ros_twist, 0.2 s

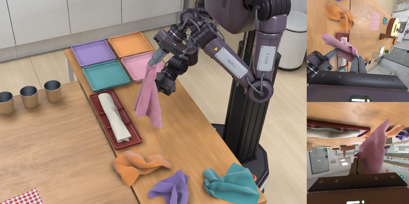R 457 64 133, 88 40 -26, -42 91 -1, 2. L 447 98 330, 67 0 -74, 74 -1 67, 2. Base. Camera 1023 1300 1339, -33 -67 -67, -91 42 3

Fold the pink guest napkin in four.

right_twist: {linear: {x: 0.000, y: -0.027, z: 0.007}, angular: {x: -0.14, y: 0.01, z: 0.04}}
right_gripper: {position: 0.000}
left_twist: {linear: {x: 0.001, y: -0.001, z: -0.004}, angular: {x: 0.00, y: 0.00, z: 0.00}}
left_gripper: {position: 0.003}
cmd_vel: {linear: {x: 0.000, y: 0.000}, angular: {z: 0.00}}
